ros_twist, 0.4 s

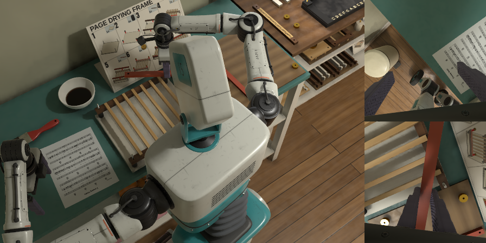R 516 -234 136, -1 -1 -100, 77 -64 0, 21. L 353 406 213, 0 0 -100, 77 -64 0, 128. Base. Camera -356 416 1438, 42 -35 -84, -66 -75 -2

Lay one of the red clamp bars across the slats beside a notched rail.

right_twist: {linear: {x: 0.073, y: 0.167, z: -0.001}, angular: {x: -0.01, y: -0.01, z: 0.68}}
right_gripper: {position: 0.012}
left_twist: {linear: {x: 0.000, y: 0.000, z: 0.000}, angular: {x: 0.00, y: 0.00, z: 0.00}}
left_gripper: {position: 0.128}
cmd_vel: {linear: {x: 0.000, y: 0.000}, angular: {z: 0.000}}
